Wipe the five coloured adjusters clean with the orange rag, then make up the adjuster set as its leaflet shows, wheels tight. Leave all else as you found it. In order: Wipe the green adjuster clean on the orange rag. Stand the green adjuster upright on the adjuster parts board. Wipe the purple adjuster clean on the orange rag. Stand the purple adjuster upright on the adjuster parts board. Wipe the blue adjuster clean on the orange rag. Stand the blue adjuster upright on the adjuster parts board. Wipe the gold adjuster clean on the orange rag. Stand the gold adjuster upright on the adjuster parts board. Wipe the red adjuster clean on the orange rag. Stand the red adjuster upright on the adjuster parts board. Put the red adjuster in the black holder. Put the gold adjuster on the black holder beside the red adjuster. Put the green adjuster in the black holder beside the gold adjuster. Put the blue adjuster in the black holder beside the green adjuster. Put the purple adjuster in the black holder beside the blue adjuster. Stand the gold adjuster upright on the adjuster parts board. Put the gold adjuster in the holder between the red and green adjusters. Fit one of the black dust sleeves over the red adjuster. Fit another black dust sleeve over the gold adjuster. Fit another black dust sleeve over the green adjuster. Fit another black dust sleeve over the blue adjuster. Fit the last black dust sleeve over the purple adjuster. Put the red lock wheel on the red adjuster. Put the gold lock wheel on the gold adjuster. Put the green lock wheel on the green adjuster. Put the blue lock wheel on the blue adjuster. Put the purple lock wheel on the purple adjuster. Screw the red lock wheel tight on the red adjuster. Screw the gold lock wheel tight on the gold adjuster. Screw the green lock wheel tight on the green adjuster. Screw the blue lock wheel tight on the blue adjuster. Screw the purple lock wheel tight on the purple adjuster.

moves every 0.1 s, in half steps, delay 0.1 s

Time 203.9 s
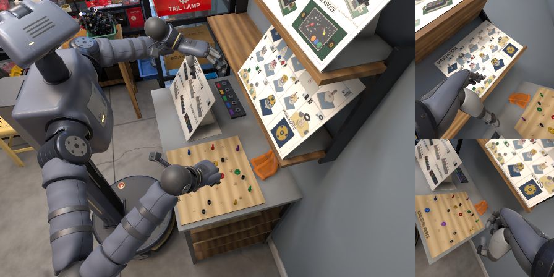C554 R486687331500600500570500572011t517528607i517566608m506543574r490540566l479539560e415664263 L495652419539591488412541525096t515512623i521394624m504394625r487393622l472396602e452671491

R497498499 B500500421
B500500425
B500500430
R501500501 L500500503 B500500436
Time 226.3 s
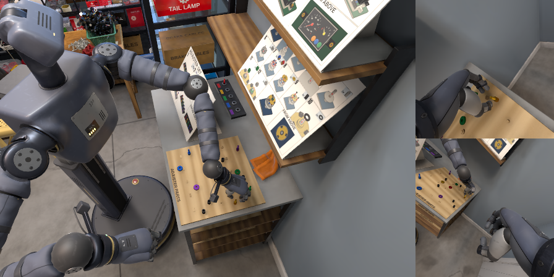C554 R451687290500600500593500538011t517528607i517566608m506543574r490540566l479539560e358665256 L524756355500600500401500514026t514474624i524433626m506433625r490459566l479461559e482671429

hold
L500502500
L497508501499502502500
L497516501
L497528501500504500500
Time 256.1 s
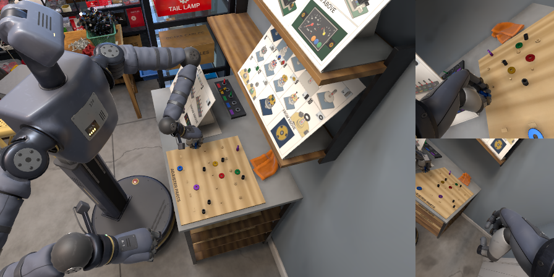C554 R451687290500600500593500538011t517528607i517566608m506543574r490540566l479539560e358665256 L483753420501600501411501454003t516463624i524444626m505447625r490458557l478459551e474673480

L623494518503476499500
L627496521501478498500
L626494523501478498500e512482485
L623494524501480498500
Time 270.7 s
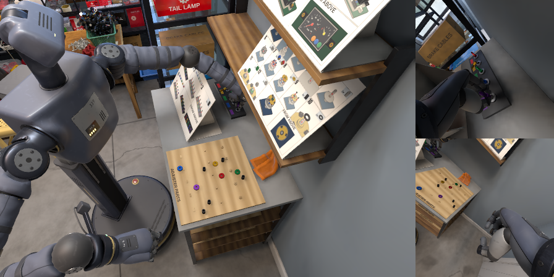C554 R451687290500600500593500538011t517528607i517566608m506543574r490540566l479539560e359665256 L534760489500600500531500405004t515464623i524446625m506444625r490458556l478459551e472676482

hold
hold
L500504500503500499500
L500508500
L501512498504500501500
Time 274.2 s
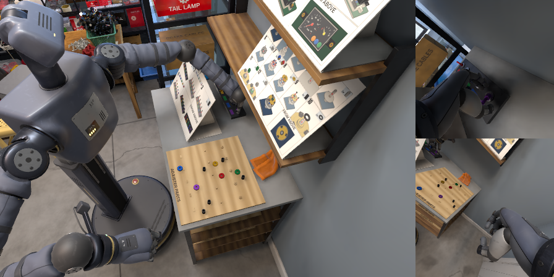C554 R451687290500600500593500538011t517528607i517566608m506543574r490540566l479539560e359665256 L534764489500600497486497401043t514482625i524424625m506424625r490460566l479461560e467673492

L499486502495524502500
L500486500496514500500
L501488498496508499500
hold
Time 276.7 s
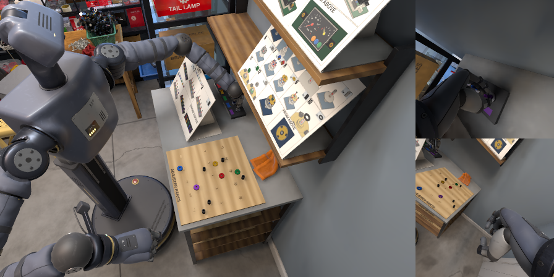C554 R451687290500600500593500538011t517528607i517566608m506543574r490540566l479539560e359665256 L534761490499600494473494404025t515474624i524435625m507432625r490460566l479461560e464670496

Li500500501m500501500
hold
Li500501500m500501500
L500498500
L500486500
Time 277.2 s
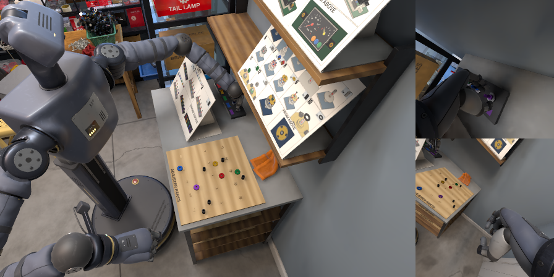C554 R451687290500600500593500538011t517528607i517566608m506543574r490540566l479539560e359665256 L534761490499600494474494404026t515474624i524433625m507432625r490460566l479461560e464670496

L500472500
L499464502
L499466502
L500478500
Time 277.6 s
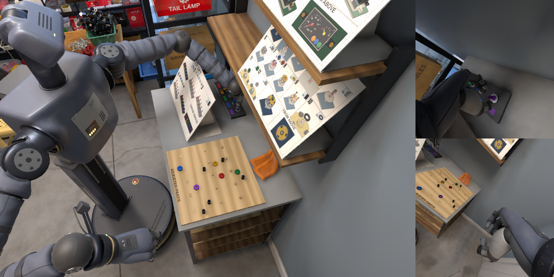C554 R451687290500600500593500538011t517528607i517566608m506543574r490540566l479539560e359665255 L534755490499600494473494404026t515474624i524433625m506432625r490460566l479461560e463667499

L501492498
Le506492496
L500500500
hold
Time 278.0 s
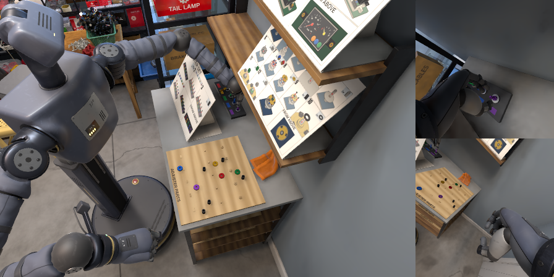C554 R451687290500600500593500538011t517528607i517566608m506543574r490540566l479539560e358665256 L534754490499600494473494404026t515474624i524433625m506432625r490460566l479461560e463666498

hold
Lt500503501i500495501m500503499
Lt499514502i498483503m499515488
Lt499527501i495472501m499521471
Lt500532498i496469497m499519459
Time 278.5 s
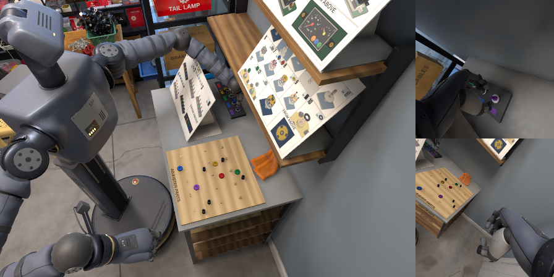C554 R451687290500600500593500538011t517528607i517566608m506543574r490540566l479539560e358665256 L534754490499600494473494404035t515482626i523421628m506443618r490460566l479461560e463666499

Lt500525497i494479496m501508467
Li495489497m501502480
Lm501501491
Lm500501495
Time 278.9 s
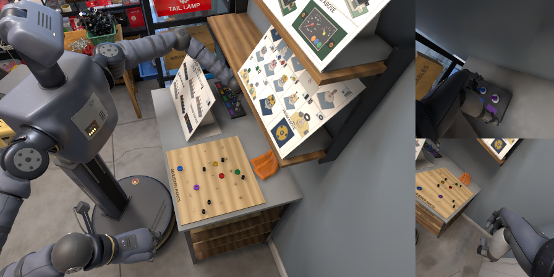C554 R451687290500600500593500538011t517528607i517566608m506543574r490540566l479539560e358665256 L534754490499600494474494404071t515511623i516394624m506456577r490460566l479461560e463666499

Lt500493501i499503501m500500498
L500498500t501485501i500510501
L497498503t501485499i500512501
L488500515499494502500t500488493i500512498
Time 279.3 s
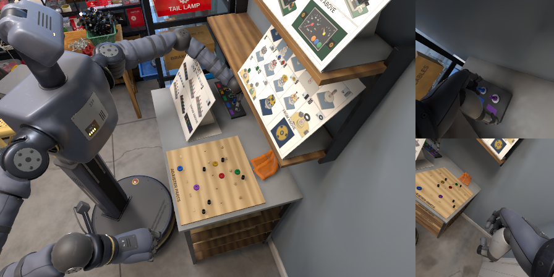C554 R451687290500600500593500538011t517528607i517566608m506543574r490540566l479539560e358665256 L534753490499600494473494404056t515501624i515403626m506456574r490460566l479461560e463666499

L474506531501488503500t500488486i500512490
L454516556501480503500t501489485i501513483
L439522578499472504500t501488489i501510485
L434518597495460509500t501488495i501509492
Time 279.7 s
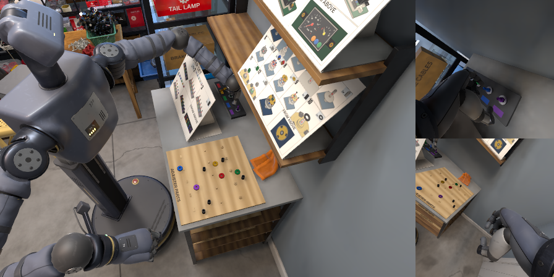C554 R451687290500600500593500538011t517528607i517566608m506543574r490540566l479539560e358665256 L527756498498600494485494401032t516485610i516421612m506456574r490460566l479461560e458666504

L438512605492450510500t501486498i501510498
L450510601491446512500i501512500
L467508590491448514500t500503499i500501499l500500499
L480512567492460510500t499508500i500502500
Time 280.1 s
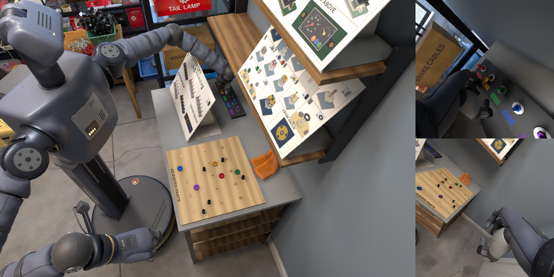C554 R451687290500600500593500538011t517528607i517566608m506543574r490540566l479539560e358665256 L515759520494599486521488403011t517471607i517433608m506456574r490460566l479461560e454667506

L486514544495474507500t500502500i500504500
L494512523499488504500i500505500
L497508509t501496500l500500501
L499504502t501496500i500501500
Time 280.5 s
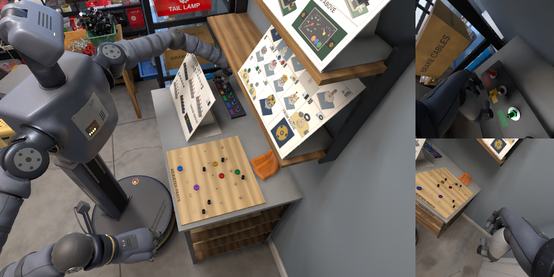C554 R451687290500600500593500538011t517528607i517566608m506543574r490540566l479539560e358665256 L512761528492598482538486408014t517475607i517435608m506456574r490460566l478461559e456670504

Lt500496500i500501500
hold
Lt500499499i501503499m500500499l501499499
L500500500500498500500t500499500i500501500m499500500l501500500
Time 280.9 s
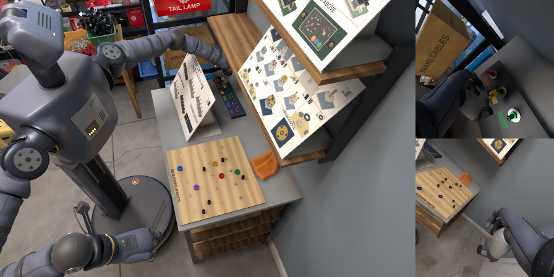C554 R451687290500600500593500538011t517528607i517566608m506543574r490540566l479539560e358665256 L512762528492598482537486408009t517470607i518436608m506456574r490460566l478461560e456670504

L500506500t500499499i500502499m500500499l500500499
L499514497t500499500i499499500m500500501l500500501
L499526497i500499500l500499500
L499536497m500500501l501500500
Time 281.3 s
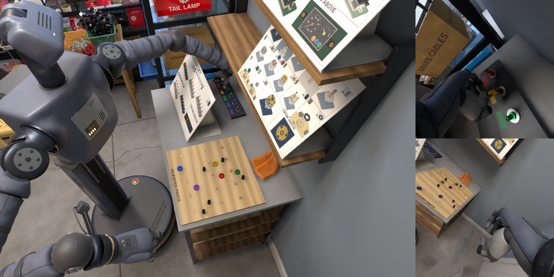C554 R451687290500600500593500538011t517528607i517566608m506543574r490540566l479539560e358665256 L512765528492598482538486409007t517469606i518437607m506457574r490460566l479461560e457672503

L501534498
L501528498
L500518500
L498510499
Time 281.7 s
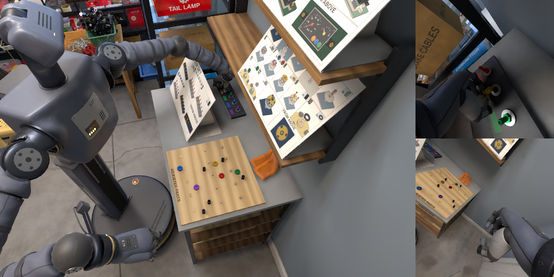C554 R451687290500600500593500538011t517528607i517566608m506543574r490540566l479539560e358665256 L512771527492598482538486409007t517469606i518437607m506457575r490460566l479461560e459676500

L500506500
hold
Li499499502
hold
Lt500497500i499501502
Lt500495500i500503501
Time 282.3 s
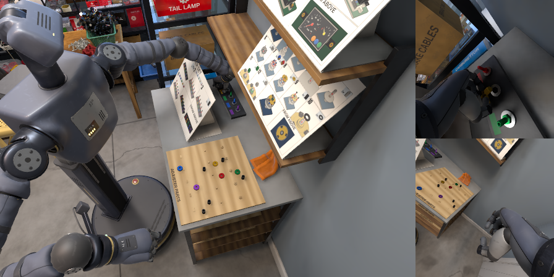C554 R451687290500600500593500538011t517528607i517566608m506543574r490540566l479539560e358665256 L512771528492598483538487409007t517469606i518438607m506457574r490460566l479461559e459676499

Li500504501
Li500504501
L501504496t500498500i500504501
Li500504501
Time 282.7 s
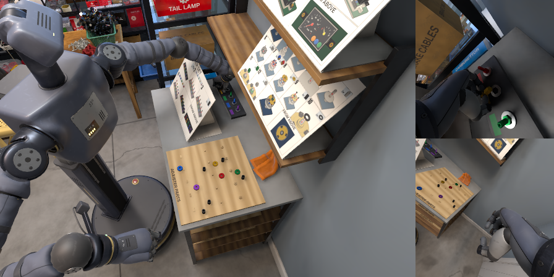C554 R451687290500600500593500538011t517528607i517566608m506543574r490540566l479539560e358665256 L512771528492598483538487409000t517464606i518442607m506457574r490460566l479461559e459676499

Lt500503500i500504501
Lt500501499i500501500m500500499
Lt501498498i501501499m500500497r500500497l500500498
Lt501496498i500500499l500500497
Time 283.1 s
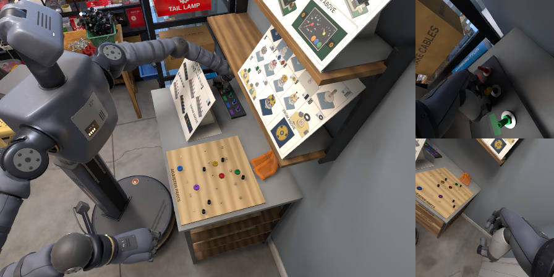C554 R451687290500600500593500538011t517528607i517566608m506543574r490540566l479539560e358665256 L512771528492598482538487409000t517466606i519445607m506457574r490460566l479461559e459676499

Lt501496499i500502500m500500497r500500497
Li500502500m500500497r500500497l500500497
Lm500500497r500500497
Lt500497499m500500497r500500497l501499498
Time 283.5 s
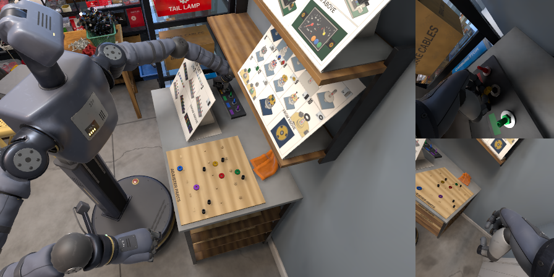C554 R451687290500600500593500538011t517528607i517566608m506543574r490540566l479539560e358665256 L512771528492598482538487409000t518464606i519445607m506457570r490460562l479461556e459676499

Lm500500497r500499497l501499498
Lm500500497l500499498
L501500498
L501494498i500503499m500499498r499499499l500499499e503488503
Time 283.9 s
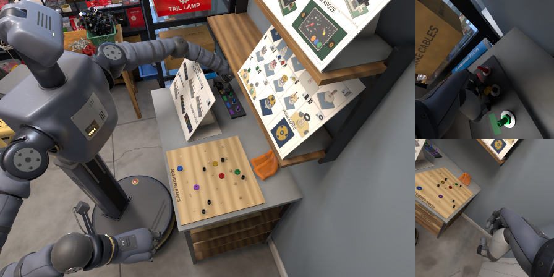C554 R451687290500600500593500538011t517528607i517566608m506543574r490540566l479539560e358665256 L512771528492598482538487409000t518464606i519445607m506456566r491459559l479460553e459676499

L501482496
L501468492500502500500
L493448474501508498500
L488434451501516498500
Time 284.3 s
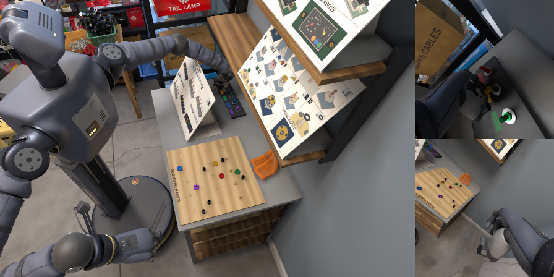C554 R451687290500600500593500538011t517528607i517566608m506543574r490540566l479539560e359665256 L513766526492598482537486408000t518464606i519445607m506455565r490459558l479459552e457670504

L496444424501526498500
L511468402501532498500
L522490389500534500500
L529500385499534502500
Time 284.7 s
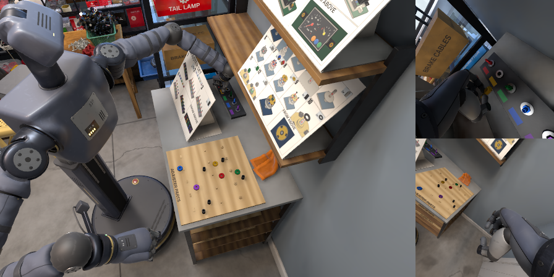C554 R450687290500600500593500538011t517528607i517566608m506543574r490540566l479539560e359665256 L513756509491598485518487403000t518464606i519445607m506455565r490459558l479459552e455665507

L535502383499534502500e542508460
L534500385499534502500e550506452
L536498385499534502500
L536498383499532504500
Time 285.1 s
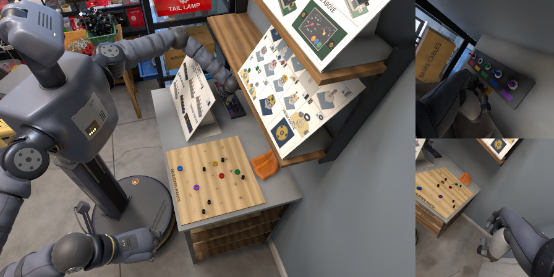C554 R451687290500600500593500538011t517528607i517566608m506543574r490540566l479539560e358665256 L519757484486598488493487401000t518464606i519445607m506455565r490459558l479459552e464667498

L539500382497530503500
L538502384497530503500
L537502388499536504500
L534500389500542504500e541510423
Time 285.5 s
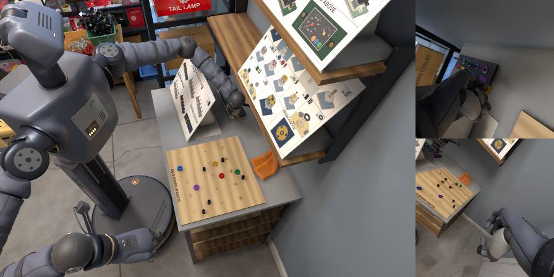C554 R451687290500600500593500538011t517528607i517566608m506543574r490540566l479539560e358665256 L528757460480598490471485405000t518464606i519445607m506455565r490459558l479459552e473670483

L529502391502552505500e532504431
L520504394502560505500e528502436
L503506399506566507500
L485506403509570505500
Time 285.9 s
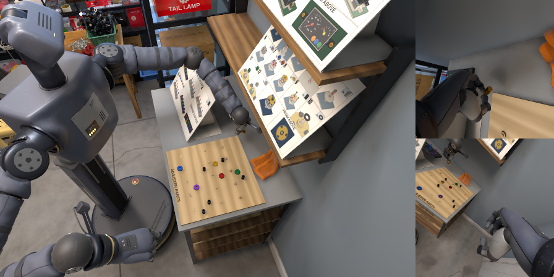C554 R451687290500600500593500538011t517528607i517566608m506543574r490540566l479539560e359665256 L533757437474597502437484424000t518464606i519445607m506455565r490459558l479459552e479671469

L470506402509570503500
L462506401511566500500e511498457
L457506397511562498500e512498449
L456506394510560497500e512498445
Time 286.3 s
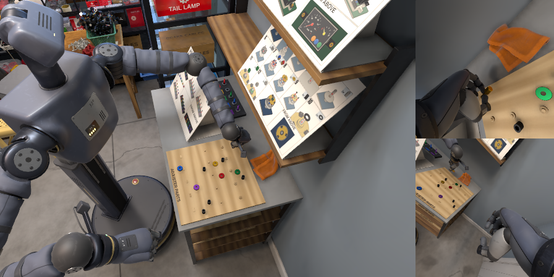C554 R451687290500600500593500538011t517528607i517566608m506543574r490540566l479539560e358665256 L526758417478595522408488463000t518464606i519445607m506455565r490459558l479459552e482671460

L453506391510558495500
L452506393511556493500
L451506395511554493500
L453508395510552491500e500506425
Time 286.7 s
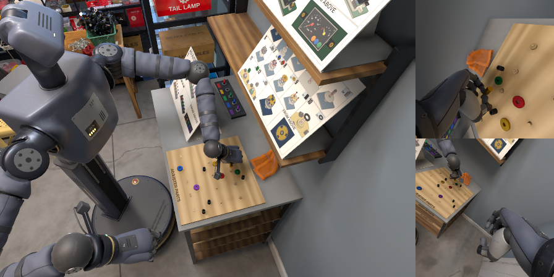C554 R451687290500600500593500538011t517528607i517566608m506543574r490540566l479539560e359665256 L517760394495593536400493504000t518464606i519445607m506455565r490459558l479459552e483673446

L454514398508544490500e495510421
L459520404508536490500e488518417
L465526421505526491500
L474530444503520492500e482530455
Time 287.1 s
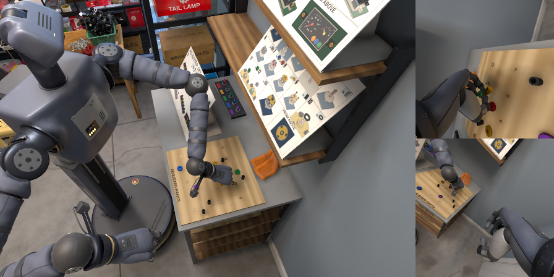C554 R451687290500600500593500538011t517528607i517566608m506543574r490540566l479539560e359665256 L509763373513590541406498534000t518464606i519445607m506455565r490459558l479459552e481676429

L486524469501512496500e485532482
L492514486500508500500e491526497
L497506497500504500500e495514502
L500502500
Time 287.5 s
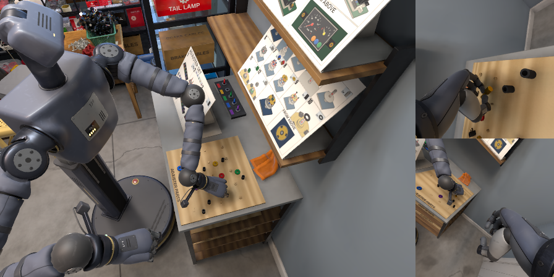C554 R451687290500600500593500538011t517528607i517566608m506543574r490540566l479539560e358665256 L506767367518589541409500541000t518464606i519445607m506455565r490459558l479459552e478681427

hold
hold
L500506500
L499514502t500497500i501504498r500499499
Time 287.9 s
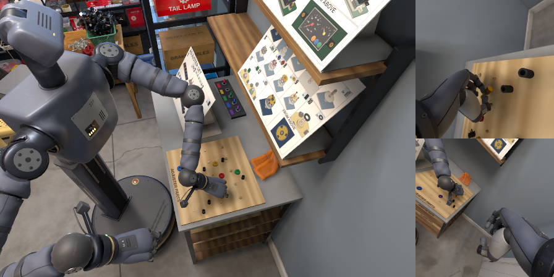C554 R451687290500600500593500538011t517528607i517566608m506543574r490540566l479539560e358665256 L506767367519589541409500542000t518464606i519445607m506455565r490459558l479459552e478682427

L499522502
L502522501
L500518500
L500510500
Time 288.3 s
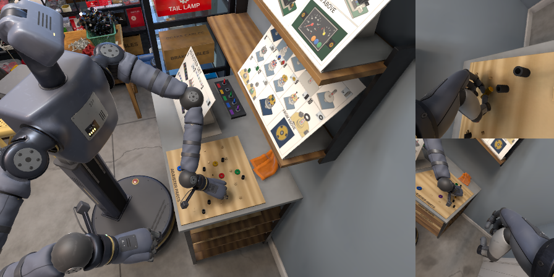C554 R451687290500600500593500538011t517528607i517566608m506543574r490540566l479539560e358665256 L506772367519589541409500541000t518464607i519445607m506455565r490458557l479459552e477684426

L498504499
hold
hold
hold
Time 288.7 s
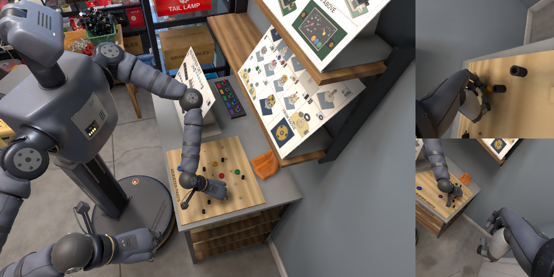C554 R451687290500600500593500538011t517528607i517566608m506543574r490540566l479539560e358665256 L506773367519589541409500542000t517464607i519445607m506455565r490458557l479459552e477685426

Lt500498499i500502499
Lt501500500i500501500
Lt500502500i500498500
Lt500503500i500497500
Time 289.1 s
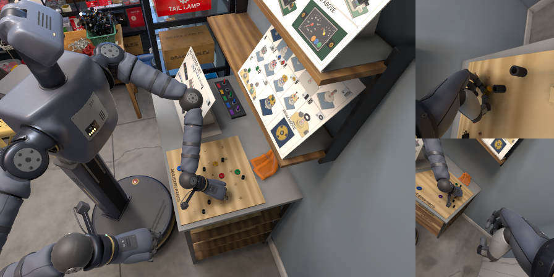C554 R451687290500600500593500538011t517528607i517566608m506543574r490540566l479539560e358665256 L506773367519589541409500542000t517464607i519445608m506455565r490458557l479459552e477685426

Lt500505501i500496499
Lt500505501i499493500m500501502r500500502l500500502
Lt500504500m500501505l500500503
Lm500501507r500502506l500500503
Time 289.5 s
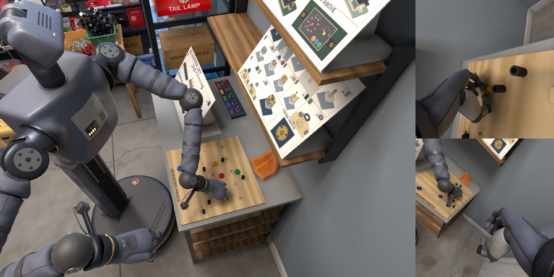C554 R451687290500600500593500538011t517528607i517566608m506543574r490540566l479539560e358665256 L506773367519589541409500542006t517469607i519439607m506456566r490458558l478459553e477685426

Lt500501499m500500506l501502505
Lm500500504r500500503l501502503
Lm500500503r500500502l500501503
Lr500500502
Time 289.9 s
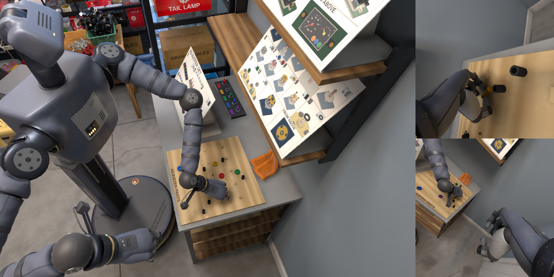C554 R451687290500600500593500538011t517528607i517566608m506543574r490540566l479539560e358665256 L506773367519589541409500542008t517470606i518437608m506457573r490459564l479461558e477685426

L502500501495500502500
L501500503482500508500
L501500503470500512500r500500501
L500500504461500518500e512494566
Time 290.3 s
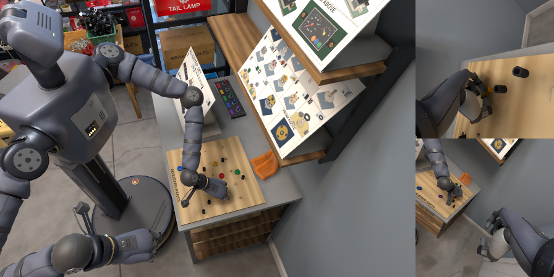C554 R451687290500600500593500538011t517528607i517566608m506543574r490540566l479539560e358665256 L506773367514594530409500542008t517470606i518437607m506457574r490460565l478460559e478685432

L501500503456500520500
L501500503454500521500
L499500502454500521500
L499502504452500521500e493510572
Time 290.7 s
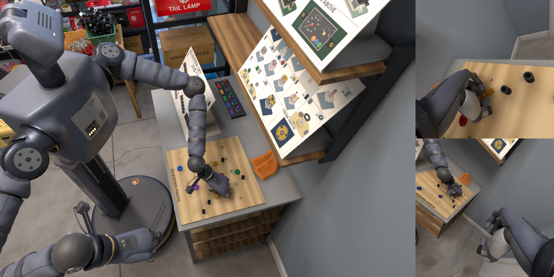C554 R451687290500600500593500538011t517528607i517566608m506543574r490540566l479539560e358665256 L505773366499600499409500542008t517470606i518437607m506457574r490460566l478460559e478685448

L501502503452500521500
L499502502453500523500
L501500503458500521500
L500502504464500517500
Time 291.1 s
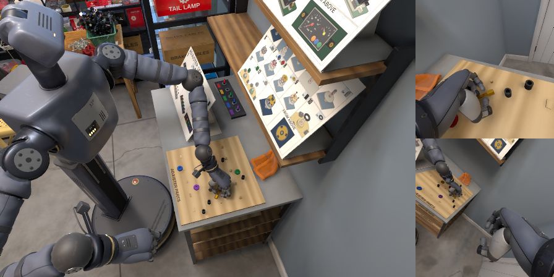C554 R451687290500600500593500538011t517528607i517566608m506543574r490540566l479539560e359665256 L505773365484593466409499542008t517470606i518437607m506457574r490460566l478460559e475689460

L500500504475500510500
L499500502
hold
hold
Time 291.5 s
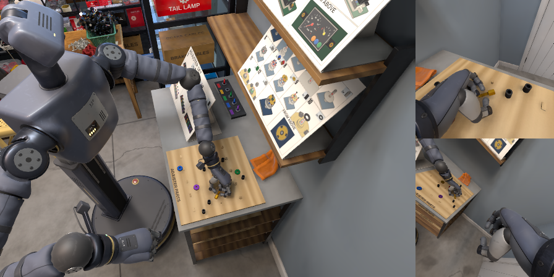C554 R451687290500600500593500538011t517528607i517566608m506543574r490540566l479539560e359665256 L505773365480588456409500542008t517470606i518437607m506457574r490460566l478460559e473691463

hold
Lt500496500i500504500
Lt500495500
Li500505500
Li500505500
